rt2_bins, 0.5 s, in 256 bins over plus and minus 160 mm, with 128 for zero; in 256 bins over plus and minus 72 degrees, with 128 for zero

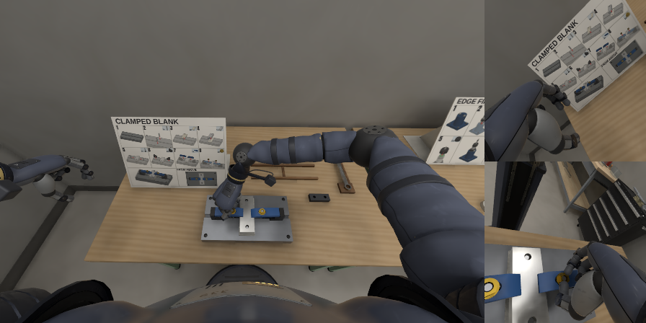R 350 34 82, -2 -1 -100, -81 59 1, 5, tips 17 32 107, 18 60 108, 7 45 63, -10 42 56, -22 42 51. L 351 430 272, 0 0 -100, -98 18 0, 49, tips 15 -15 124, 24 -78 125, 6 -79 125, -10 -40 66, -21 -39 60. Base. Camera 123 -1 680, 59 -1 -80, -1 -100 0

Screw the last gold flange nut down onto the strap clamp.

0 128 128 128 127 128 132 255 128 128 128 128 128 128 128 128 128 128 128 128 128 128 128 128 128 128 128 128 128 125 128 128 128 128 128 128 128 128 128 128 128 128 128 128 128 128 128 128
